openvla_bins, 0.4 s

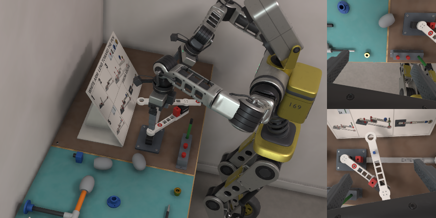R 40 -152 1812, -53 62 58, -3 -70 71, 110. L -16 21 1528, -10 73 68, 38 -60 70, 110. Base. Camera 2219, 10 -73 -68

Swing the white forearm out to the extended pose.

140 138 131 129 154 93 255 128 128 128 128 128 128 255 128 128 128
